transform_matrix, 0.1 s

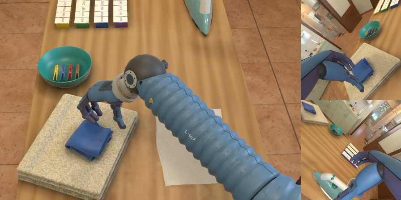R 540 -553 293, 0 0 -100, 100 0 0, 116, tips 15 -27 139, 23 111 142, 6 111 142, -11 112 137. L 899 40 164, 2 0 -100, -87 49 -2, 56, tips 15 -6 144, 23 -77 142, 6 -77 142, -11 -78 138. Camera 850 731 992, -5 -67 -74, -100 6 2
right matrix: 0.000 1.000 -0.003 0.540 1.000 0.000 0.002 -0.553 0.002 -0.003 -1.000 0.293; gripper: 0.116; thumb: 0.015 -0.027 0.139; index: 0.023 0.111 0.142; middle: 0.006 0.111 0.142; ring: -0.011 0.112 0.137
left matrix: -0.485 -0.874 0.018 0.899 -0.874 0.485 -0.003 0.040 -0.006 -0.017 -1.000 0.164; gripper: 0.056; thumb: 0.015 -0.006 0.144; index: 0.023 -0.077 0.142; middle: 0.006 -0.077 0.142; ring: -0.011 -0.078 0.138

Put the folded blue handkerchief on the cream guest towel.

right matrix: 0.000 1.000 -0.002 0.540 1.000 0.000 0.001 -0.553 0.001 -0.002 -1.000 0.293
left matrix: -0.478 -0.878 0.034 0.901 -0.879 0.478 -0.012 0.040 -0.005 -0.035 -0.999 0.161; gripper: 0.054; thumb: 0.015 -0.007 0.144; index: 0.023 -0.076 0.142; middle: 0.006 -0.076 0.142; ring: -0.011 -0.075 0.138
